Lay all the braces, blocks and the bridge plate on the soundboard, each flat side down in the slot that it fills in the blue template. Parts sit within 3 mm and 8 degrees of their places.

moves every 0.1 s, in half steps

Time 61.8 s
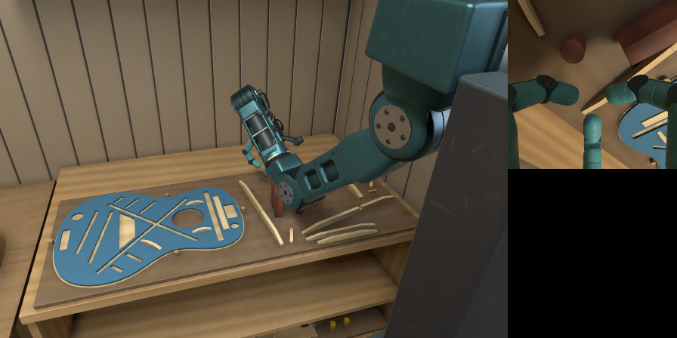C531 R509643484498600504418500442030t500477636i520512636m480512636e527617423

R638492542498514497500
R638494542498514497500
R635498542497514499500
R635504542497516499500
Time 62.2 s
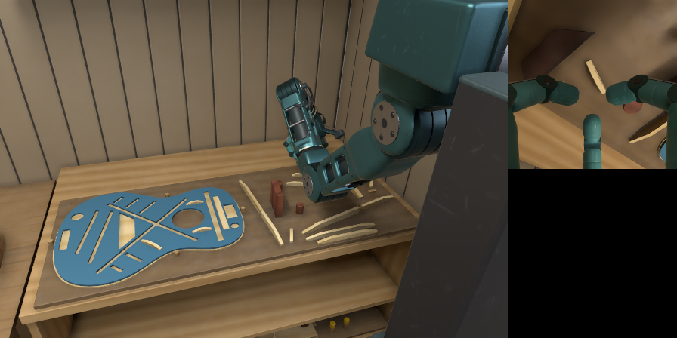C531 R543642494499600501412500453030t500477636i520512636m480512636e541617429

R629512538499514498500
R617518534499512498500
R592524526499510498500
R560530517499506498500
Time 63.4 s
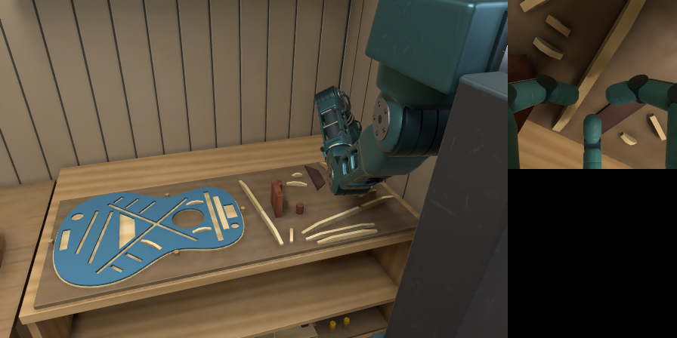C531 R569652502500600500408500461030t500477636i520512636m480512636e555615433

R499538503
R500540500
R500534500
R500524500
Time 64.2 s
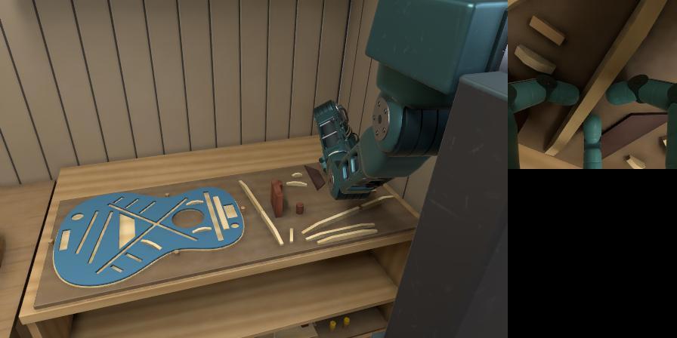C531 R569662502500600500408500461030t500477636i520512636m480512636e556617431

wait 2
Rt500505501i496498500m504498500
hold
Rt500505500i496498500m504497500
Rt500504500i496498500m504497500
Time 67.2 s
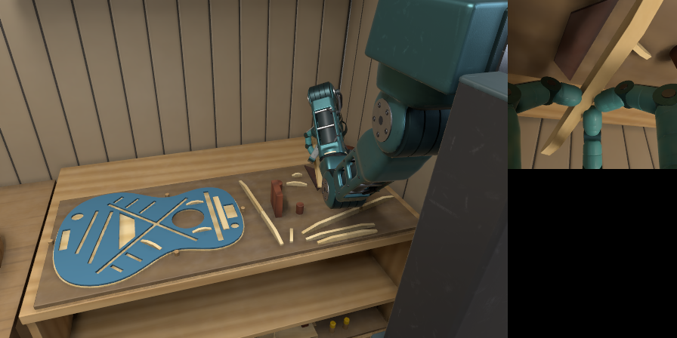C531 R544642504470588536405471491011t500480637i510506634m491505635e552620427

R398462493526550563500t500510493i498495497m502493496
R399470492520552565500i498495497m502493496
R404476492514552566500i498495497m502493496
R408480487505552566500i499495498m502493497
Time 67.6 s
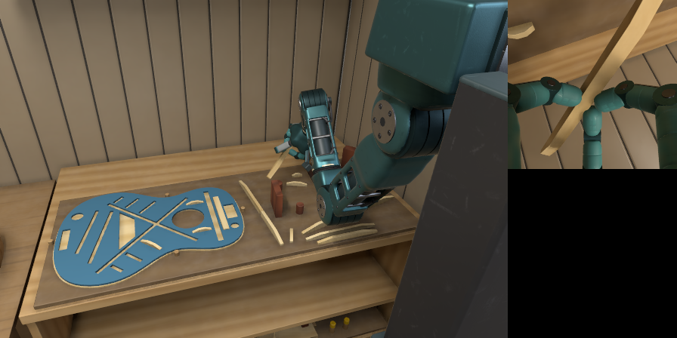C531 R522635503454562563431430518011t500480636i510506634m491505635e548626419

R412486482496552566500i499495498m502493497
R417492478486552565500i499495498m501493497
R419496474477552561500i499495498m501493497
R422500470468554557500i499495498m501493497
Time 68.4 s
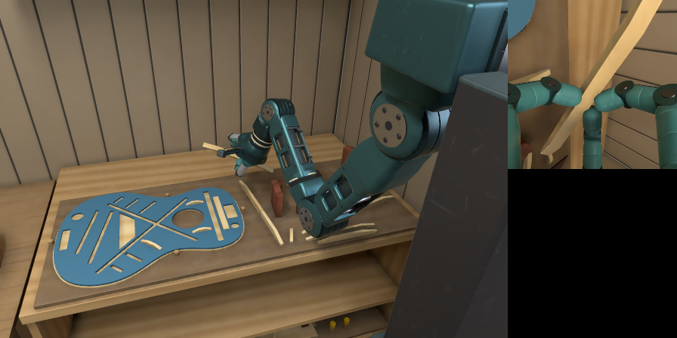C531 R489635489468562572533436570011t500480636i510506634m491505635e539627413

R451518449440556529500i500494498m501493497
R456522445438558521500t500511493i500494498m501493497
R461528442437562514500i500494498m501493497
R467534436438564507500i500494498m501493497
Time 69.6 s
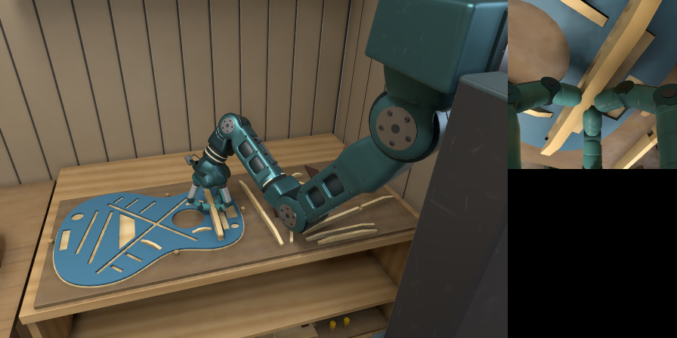C531 R475657456505600501596495528011t500480636i510506634m491505635e527623412

Rt500511492i500494498m502494497
Ri500494498m502494497
Ri500494498m502494497
R499500503502500499500i500494498m502494497
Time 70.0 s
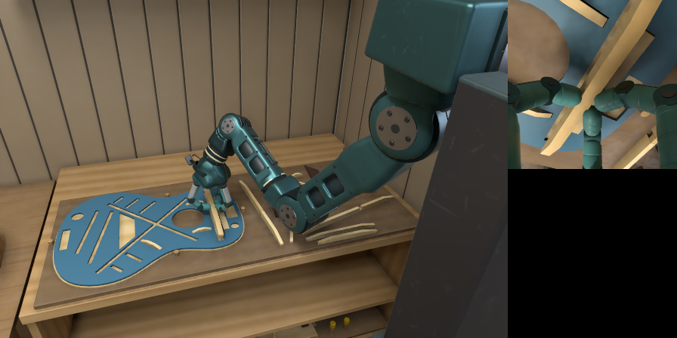C531 R475657456505600502596495529011t500480636i510506634m491505635e527624412

R499502503i501494498m502494497
R498504501502500499500i501494498m502494497
R500508500i501494498m502494497
R500510500i501494498m502494497
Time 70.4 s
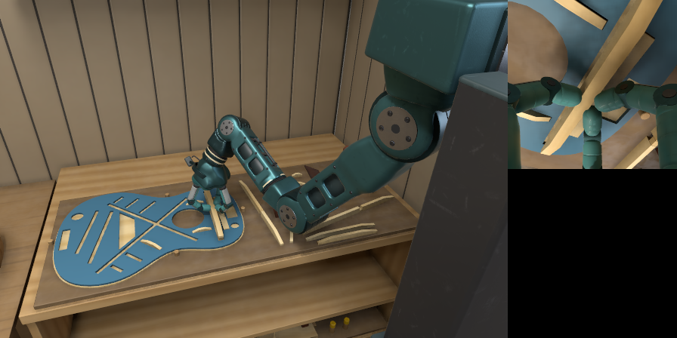C531 R474658456505600503596494528012t500480636i510506634m491505635e527624412

R500510500i501494498m502494497
R500510500i501494498m502494497
R500510500i501494498m502494497
R500510500i501494499m502494498
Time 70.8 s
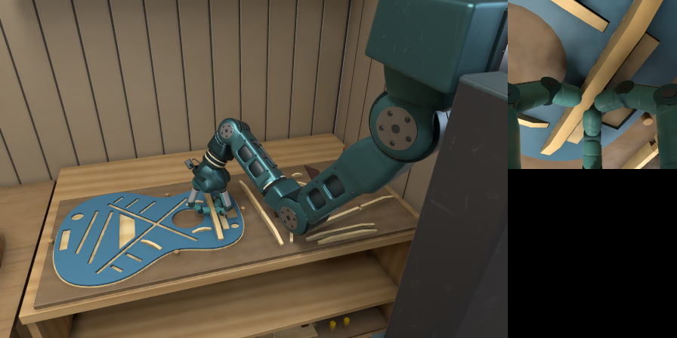C531 R474660456505600503596494528012t500480636i510506634m491505635e527624411

Ri501494499m502494498
R500502500i501494498m502494497
Ri501494498m502494497
Ri501494498m502494497
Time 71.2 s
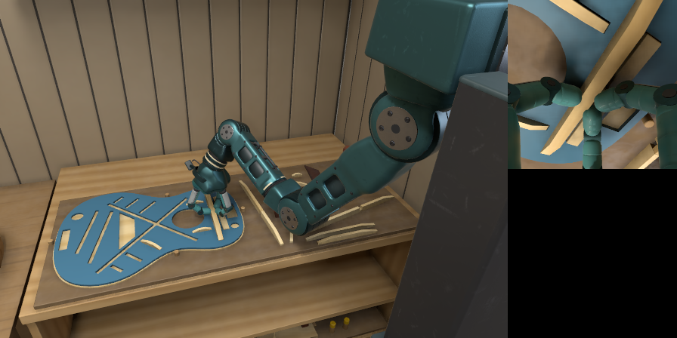C531 R474661456505600503596494528012t500480636i510506634m491505635e528624411

Ri501494498m502494497
Rt500506496i500497499m501497498
Rt500500501i499500500m501500500
Rt500499500i501501500m499500500
Rt500498500i502501500m498501500
Rt500498499i503502500m497502500
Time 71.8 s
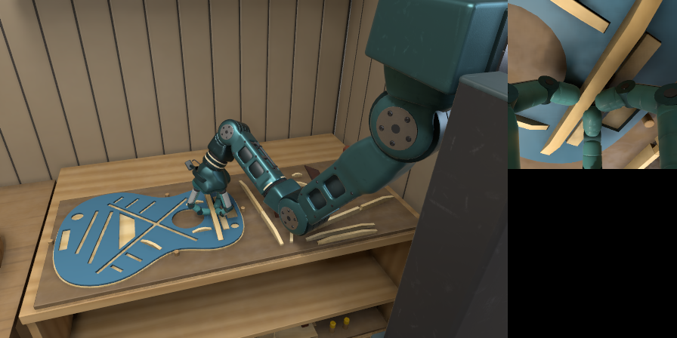C531 R474661456505600503596494528015t500478637i511506634m489506635e528624411

Rt500497499i503502500m497502500
Rt500495499i507504501m491505500
Rt500498500i507504502m492505501
Rt500501500
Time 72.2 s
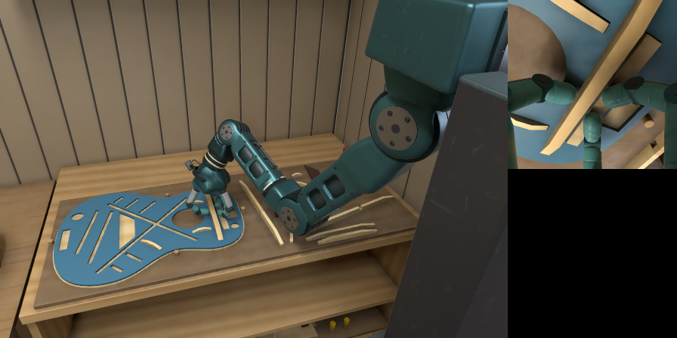C531 R474661456505600503596494528029t500474636i518510635m481511636e528624411

Ri503502501
Ri502501501
hold
R499492498
R498478497
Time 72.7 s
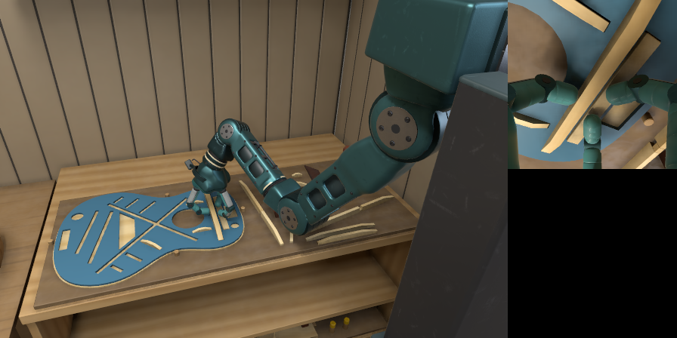C531 R474660456505600503596494528030t500476636i520512636m480512636e527624411

R510464510497502499500
R535456533491504496500
R560452558484510493500
R578450575480518488500
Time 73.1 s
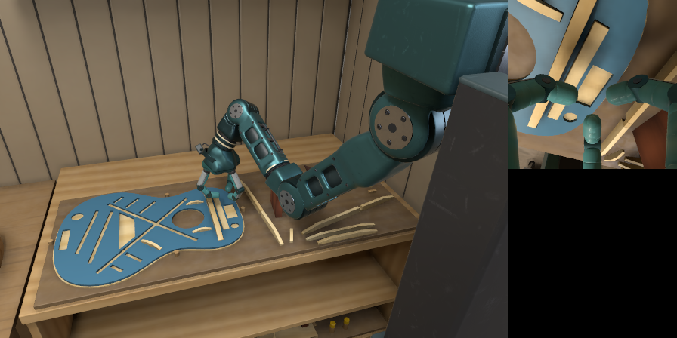C531 R483650464509599494597493523030t500476636i520512636m480512636e528620419

R592452584482522487500
R599456584485524490500
R606468581490522494500
R612482578494516497500
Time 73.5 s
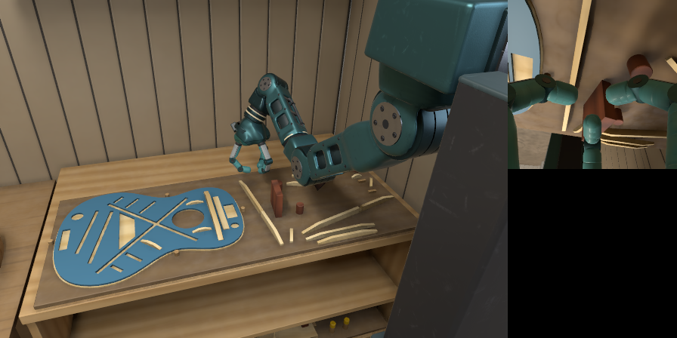C531 R506642482513598482599489508030t500476636i520512636m480512636e535609434

R616496573500510500500
R617506568505502504500
R619514562509496509500
R620518559515490510500
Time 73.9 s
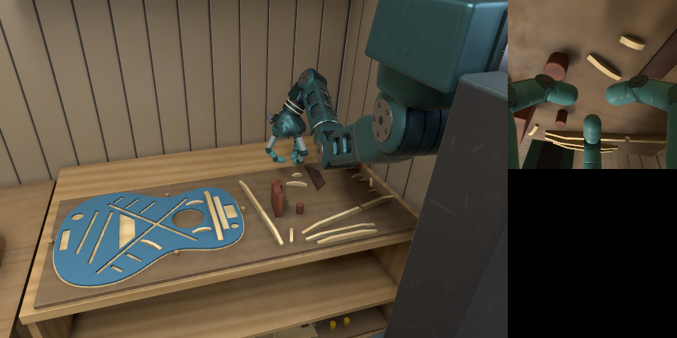C531 R532644497508599486600493507030t500476636i520512636m480512636e549604442

R613524552517488511500
R599526543519488510500
R577526533517490509500
R550524520510494506500
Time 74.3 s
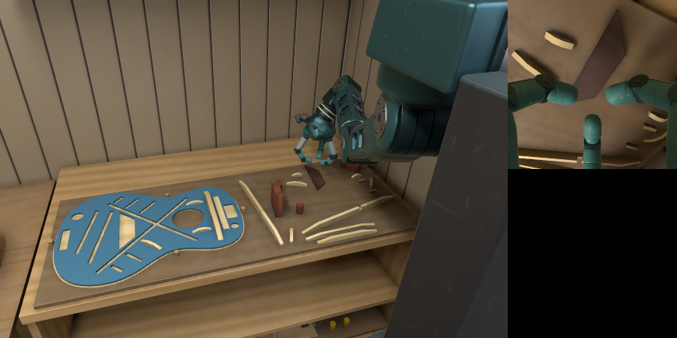C531 R551649505501600498599500515030t500476636i520512636m480512636e563602444

R526518511506498503500
R509508504
hold
hold
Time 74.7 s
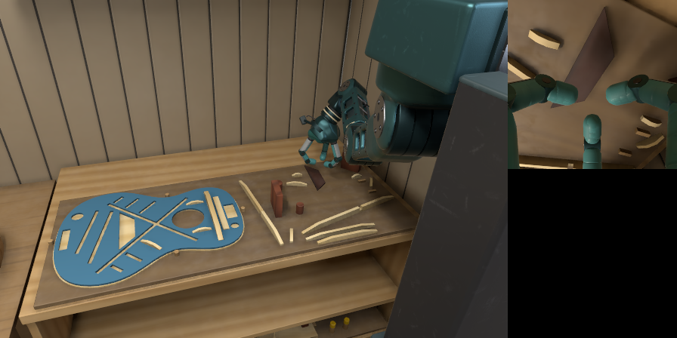C531 R554651506500600500599500515030t500476636i520512636m480512636e565602444

R500508500t500498500i503502500m497502500
R500518500t500492500i508504500m492505500
R500526500t500489506i512507508m488507508
R500532500t500489509i510506509m489506509
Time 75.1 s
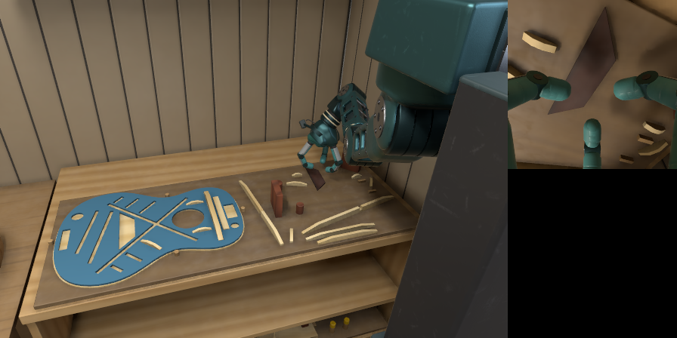C531 R554655506500600500599500515051t500467640i529517641m471517641e565602444

R501534497
R502532499t500497503
R500524500t500498501
R500516500t500499500
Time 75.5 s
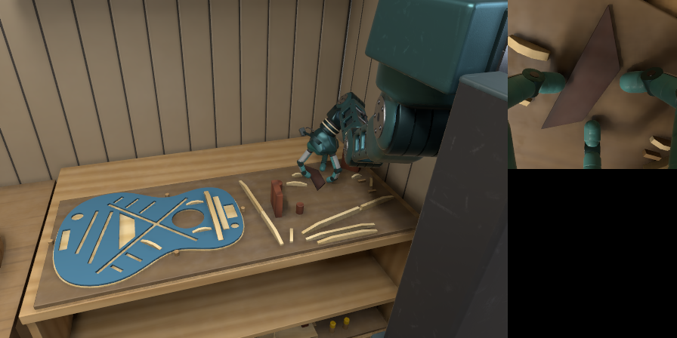C531 R554661506500600500599500515061t500462645i533519645m466519645e565603443

R500508500t500500499
Rt500501499
Rt500499500
Rt500499501
R500504500t500501498i498499496m503498496
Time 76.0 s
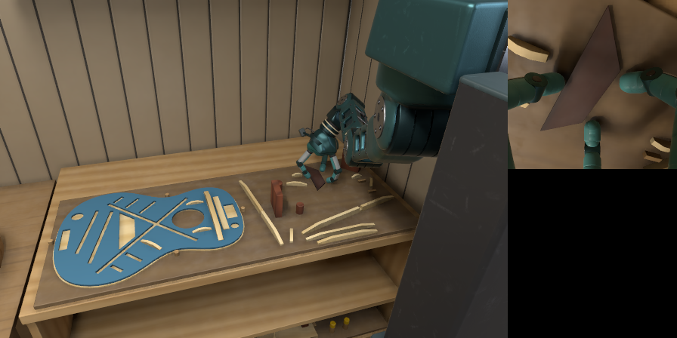C531 R554662506500600500599500515060t500461645i533519645m466519645e565603443

R500508500t500505493i496498493m505497493
R500510500
R500508500t500503496i496498495m504498495
Rt500501499i496498498m504498498
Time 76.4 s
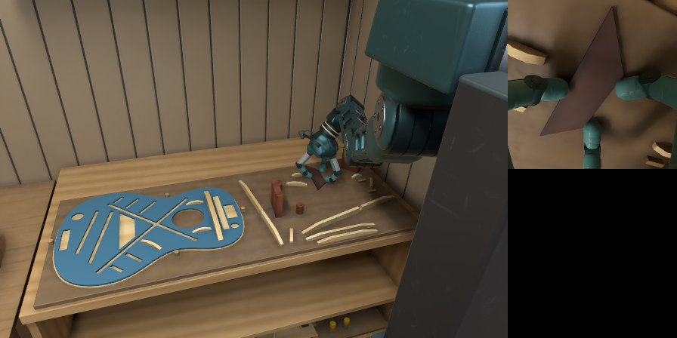C531 R554663506500600500599500515049t500466638i528516637m472516637e565603443

R499502498t500500502i496498499
Rt500497505m499500500
Rt500497505i495497499
Rt500502499i497498498m503498498
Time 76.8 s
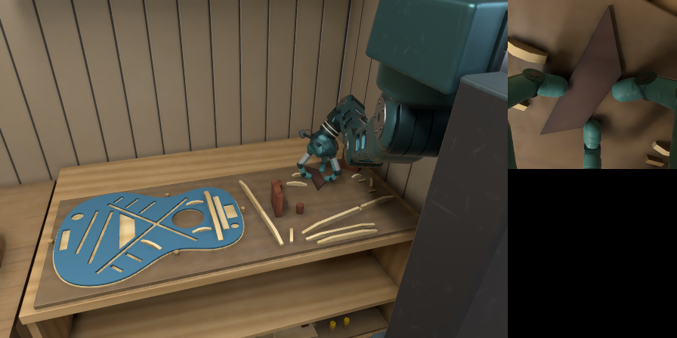C531 R554663506500600500599500515048t500465641i526515637m472516637e565603443

Rt500505497i495497497m507496497
Ri497498498
R500502500m505497498
R500498500m504498498
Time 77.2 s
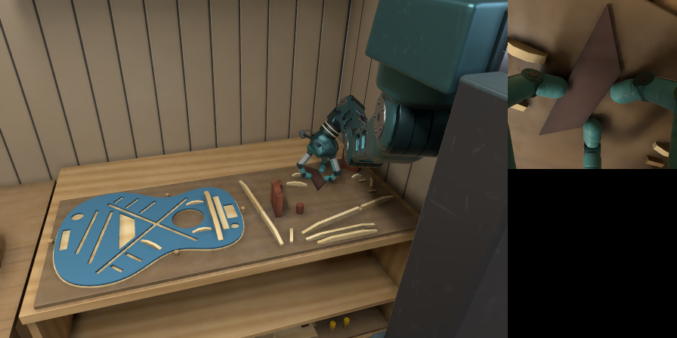C531 R554663506500600500599500515044t500465639i524514636m475514636e565603443

R500496500
R500492500
R500488500i499498500m502498500
R499482498
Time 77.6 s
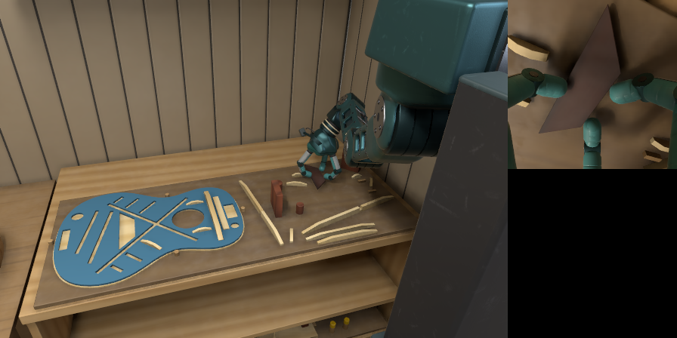C531 R554661506500600500599500515043t500465640i523514636m476514636e565603443

R501478497i499498500m501498500
R502476499t500506497i499498499m501498499
R501484502i500498499m501498499
Ri500497499m500498499
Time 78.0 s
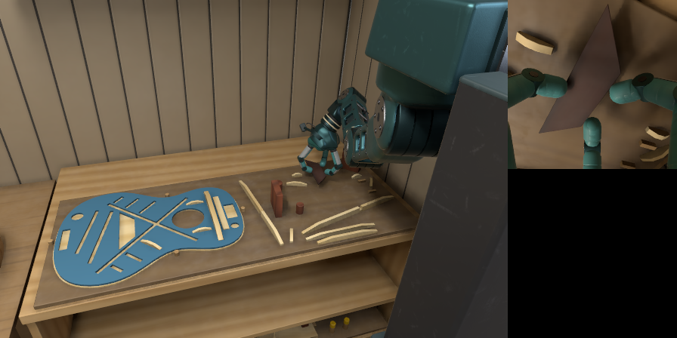C531 R554657506500600500599500515043t500465639i523514636m476514636e565603443

Ri500497499m500498499
Ri500497499m500498499
R497496499i500497499m500498499
R480488497497502499500i500497500m500497500
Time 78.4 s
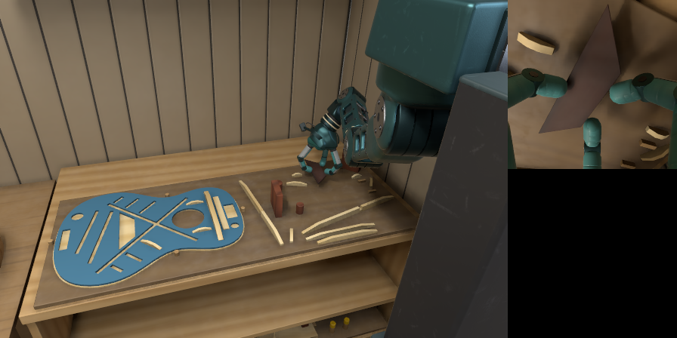C531 R554657506500600500599500515043t500465639i523514636m476514636e565603443

R455480493493502499500i500498500m500497500
R416474489486506499500i500498500m500497500
R383474483481510499500i500498499m500497499
R362478474478508498500i500497499m500497499
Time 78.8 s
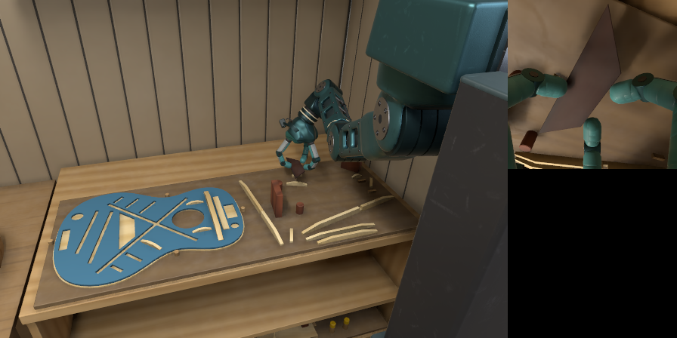C531 R533651503501599488600500510043t500465639i523514636m476514636e556600445

R355480466481506499500i500497499m500497499
R356484459487500498500i500498500m500497500
R359488452491492496500i500498500m500497500
R360492445494486497500i500498500m500497500
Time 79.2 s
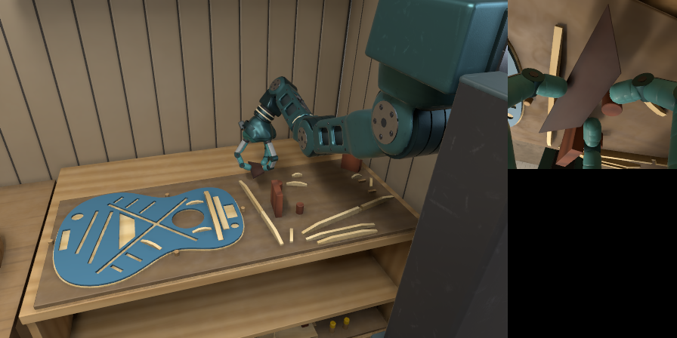C531 R502648493504598478599498512043t500465639i523514636m476514636e539596445

R363498439497484499500i500497499m500497499
R366502432500484500500i500497499m500497499
R367504425503484501500i500497499m500497499
R370504423505488502500i500498500m500497500
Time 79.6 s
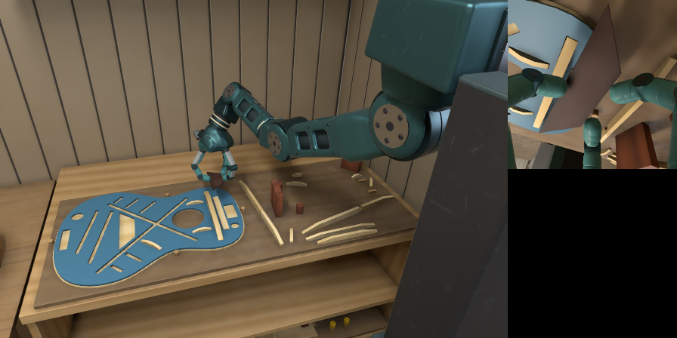C531 R472649478508598480597497524043t500465639i523514636m476514636e521595439

R373506419506490503500i500498500m500497500
R376510416507492505500i500498500m500497500
R377512410508494507500i500497499m500497499
R382514410510498510500i500497499m500497499
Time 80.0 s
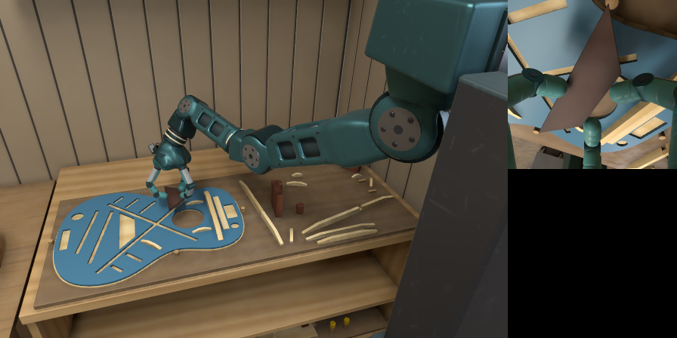C531 R448651461506599485596498529043t500465639i523514636m476514636e507596427

R387516412511500512500i500497499m500497499
R393516415514502513500i500498500m500497499
R406518426514502513500i500498500m500497499
R438522450510502510500i500498500m500497499
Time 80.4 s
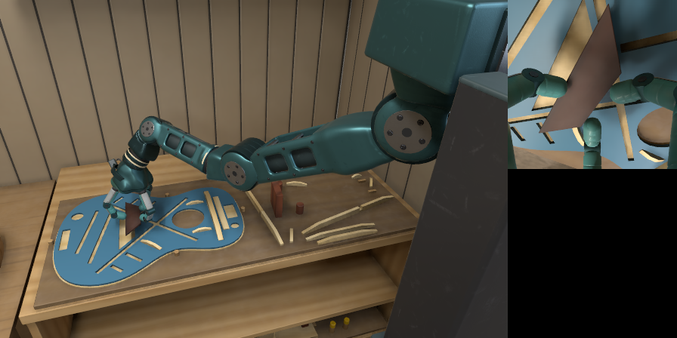C531 R423655442497600495596504529043t500465639i524514636m476514636e497597415

R469522476506502506500i500497500m500497500
R490516494i500497500m500497500
Ri500497500m500497500
Ri500497499m500497499
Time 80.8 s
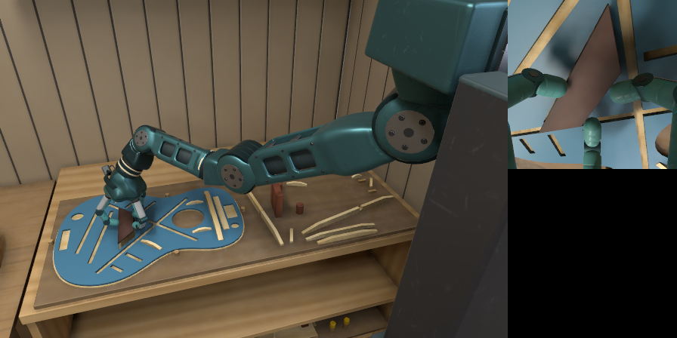C531 R420658441496600497596505528043t500465639i523514636m476514636e496598412

Ri500497499m500497499
Ri500497499m500497499
Ri500497499m500497499
R502502499503500501500i500497499m500497499
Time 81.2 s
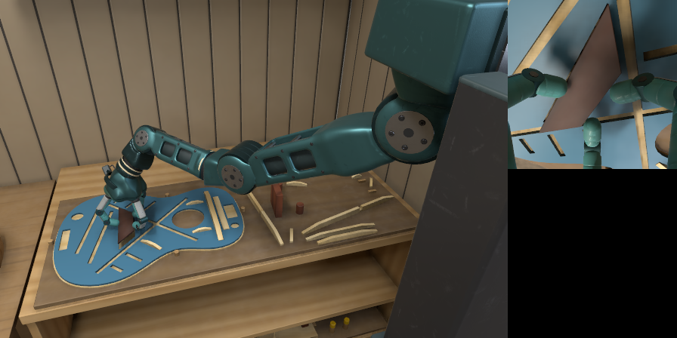C531 R420658441495600497596505528043t500465639i524514636m476514636e496598412

R502506499i500497500m500497500
R499508498502500499500i500497500m500497500
R500510500i500497500m500497500
R500510500i500497499m500497499
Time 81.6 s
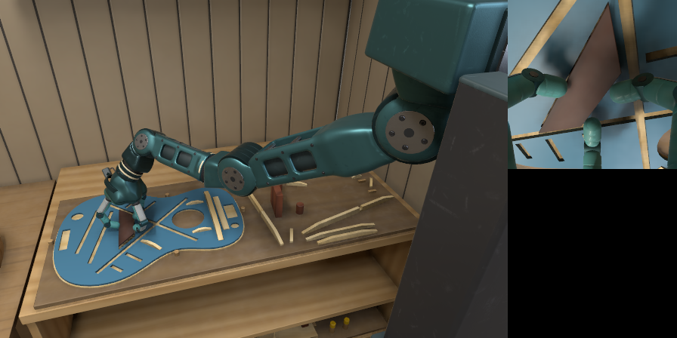C531 R421660440496600498596505528043t500465639i523514636m476514636e496598412

R500508500i500497499m500497499
R500506500i500497499m500497499
Ri500497499m500497499
Ri500497499m500497499
Ri500497500m500497500
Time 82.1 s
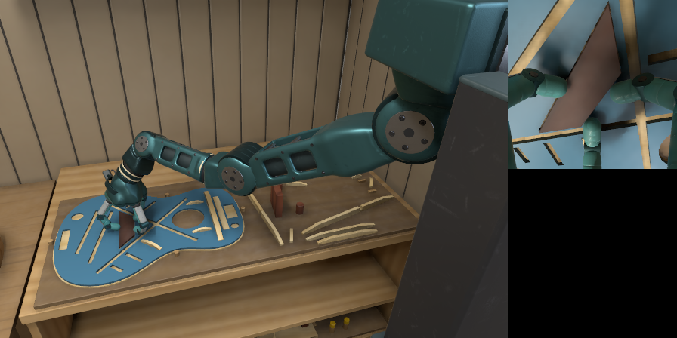C531 R420661440496600498596505528043t500465639i524514636m476514636e496598412

Ri500497500m500497500
Rt500505498i500498500m500498500
Rt500502500i500499500m500499500
R500498500t500499501i501500500m499500500
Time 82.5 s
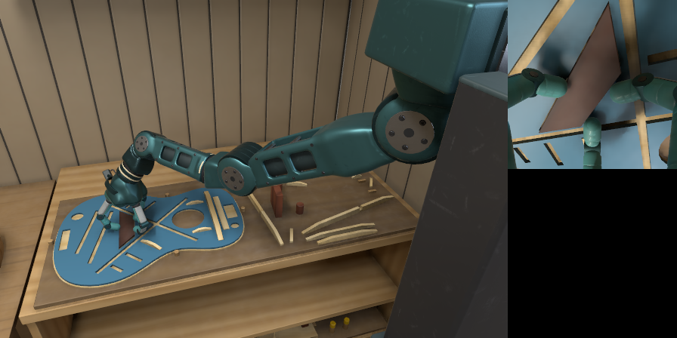C531 R420661440496600499596505528043t500465640i524514636m476514636e496598412

R500496500t500498502i501501500m499501500
Rt500498502i502501500m498501500
R500496500t500495506i508505507m492505507
R501496502t500499503
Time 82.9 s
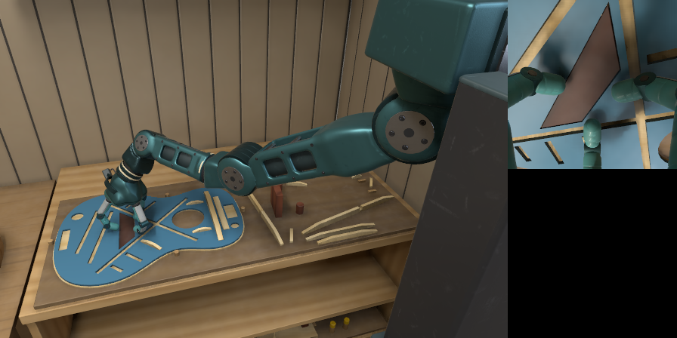C531 R420660440496600498596505528050t500462643i526515638m473515638e496598412

R501494502t500500501i506504506m494503506
R502492499t500500499
R502488499t500501499
R500484500
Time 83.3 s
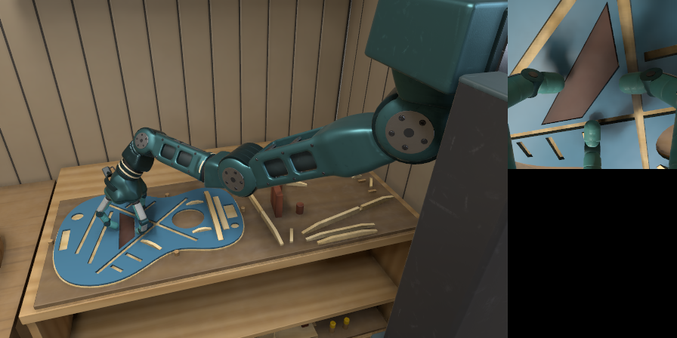C531 R421658440496600499596505528059t500462644i532519644m467519644e496599411

R500488500t500502499
Rt500499500
Rt500499501
hold
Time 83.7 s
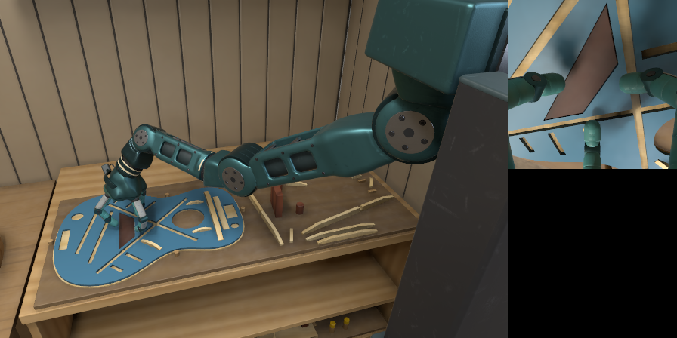C531 R421657440496600499596505528059t500462644i533519644m467519644e496599412

R503500501t500502498i498499497m502499497
R515492506500504500500t500503499i497498499m503498499
R531486515500508500500t500507498i493496498m507496498
R554482527500512500500t500501499i499500500m501500500
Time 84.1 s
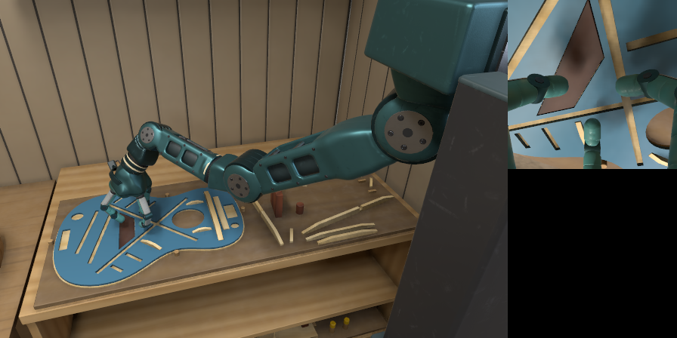C531 R425655443495600499597505524049t500467642i528516642m472516642e499602411

R577480540499518498500t500502499i496498498m504498498
R596480550499524498500t500505498i493496496m507496496
R611480555499528498500t500498499i503502499m497501499
R620482559501530497500
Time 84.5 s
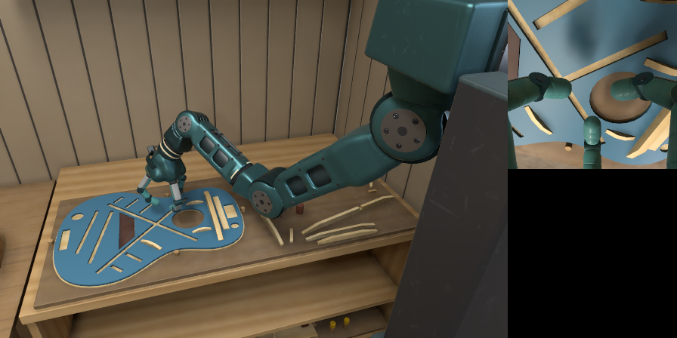C531 R447650454495600500600505505046t500467641i526515640m474515640e512614413

R623482562501530497500
R625484561498530497500
R626486563498530497500
R624486564501532497500
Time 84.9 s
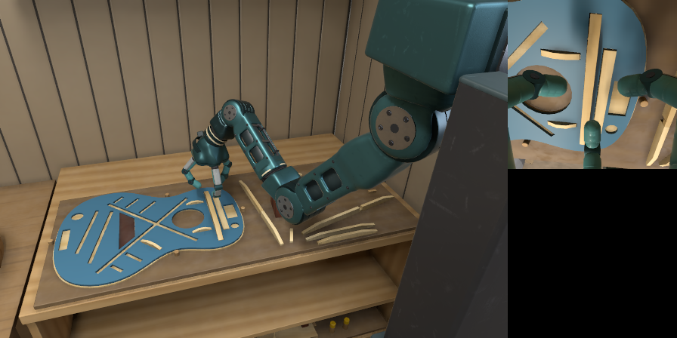C531 R471647465496600500599504486054t500465641i531518641m470518641e526621416

R625486565501532497500
R625488565498530497500
R624488566498530497500
R624488566501532497500
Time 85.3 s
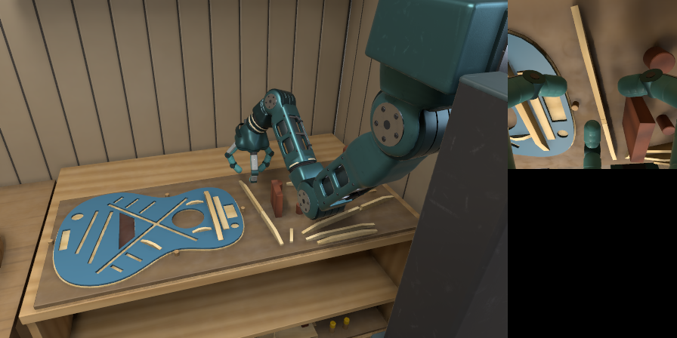C531 R498644479497600500593503463054t500465641i531518641m469518641e538622421

R624488564501530497500
R624488564499530498500
R624490564499532498500
R623490562501532497500
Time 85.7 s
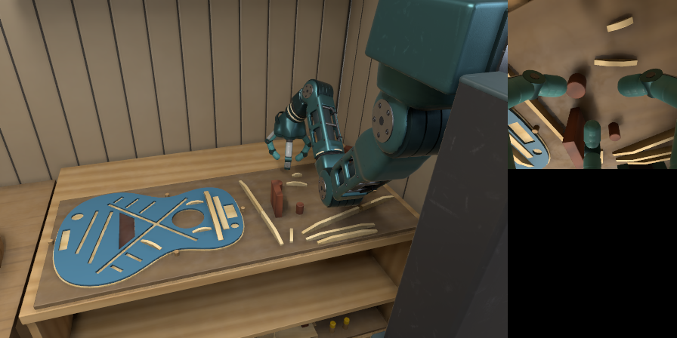C531 R529642495498600500579502439054t500465641i531518641m469518641e550620427

R623490562501530497500
R624492564499530498500
R626492563499530498500
R624494564501532497500
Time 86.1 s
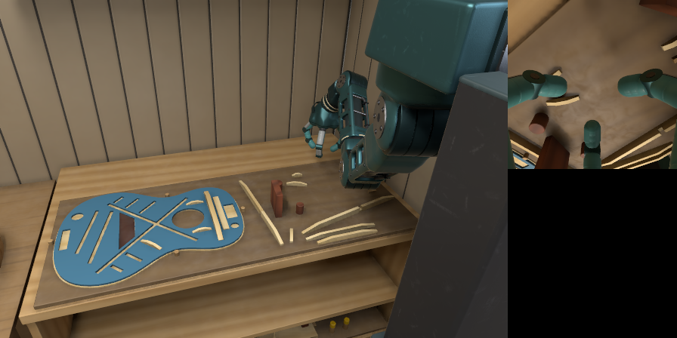C531 R557640509499600500563500423054t500465641i531518641m469518641e562613435

R619496562501530497500
R608498554501526497500
R592502547502524499500
R567508534502518499500
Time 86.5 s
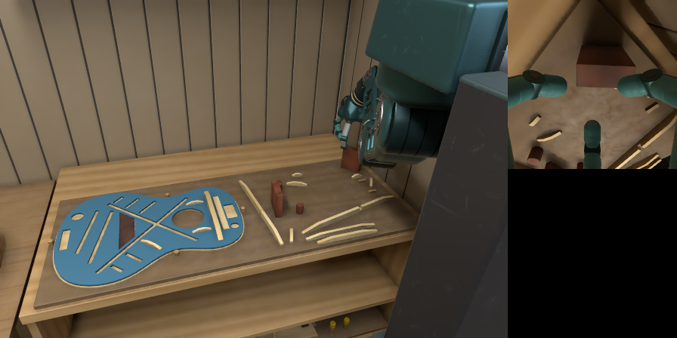C531 R579640520499600499547500412054t500465641i531518641m469518641e573603442

R542510522502510499500
R520506512502504499500
hold
hold
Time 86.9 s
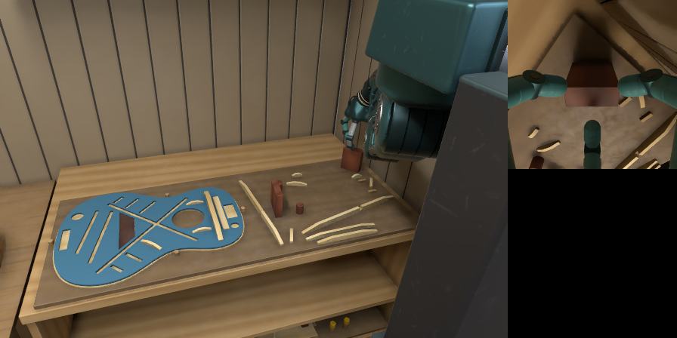C531 R584641522500600500544500410054t500465641i531518641m469518641e576599444

hold
R497508499
R498518501
R498526501
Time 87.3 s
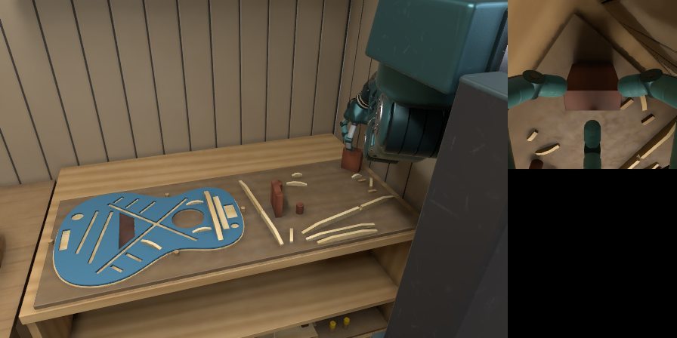C531 R583643522500600500544500410054t500465641i531518641m469518641e576600443

R497530499
R497534499
R500530500
R502522499
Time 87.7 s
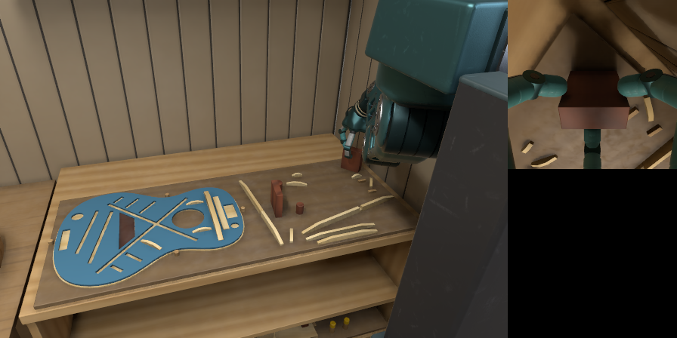C531 R583650522500600500544500410054t500465641i531518641m469518641e575601442

R502512499
R500508500
R500504500
hold
